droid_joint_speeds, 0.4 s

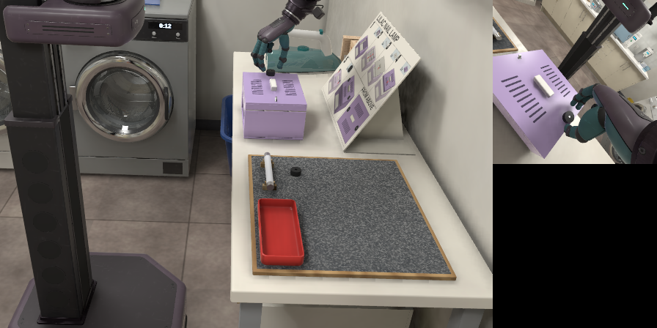R joints -9 84 50 54 140 -94 28, 489 252 138, 0 0 -100, -93 -36 0, 40, tips 15 20 125, 23 74 125, 6 74 125, -10 40 66, -21 39 60. Torso joints 878. Base. Camera 369 -1260 685, 4 86 -50, 100 -1 5

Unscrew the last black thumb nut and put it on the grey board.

[-0.01, 0.04, -0.01, -0.03, -0.01, 0.01, -0.01, 0.59, 0.000, 0.000, 0.000, 0.000, 0.000, 0.000, 0.000, 0.000, 0.000, 0.000, 0.000, 0.000, 0.000, 0.000, 0.000, 0.000, 0.000, 0.000, 0.000]
